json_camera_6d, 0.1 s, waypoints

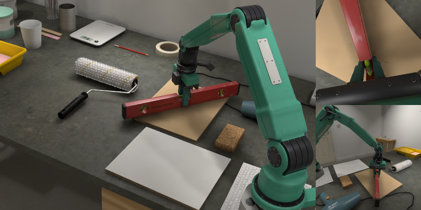R 89 -18 1543, -5 82 57, 39 54 -75, 22. Camera 891, 5 -82 -57
{"arm": {"position": [0.089, -0.018, 1.543], "rotation": [0.917, -0.183, 0.354, 0.394, 0.538, -0.745], "gripper": 0.022}}

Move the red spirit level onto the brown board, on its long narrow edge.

{"arm": {"position": [0.089, -0.019, 1.542], "rotation": [0.923, -0.173, 0.344, 0.380, 0.545, -0.747], "gripper": 0.062}}
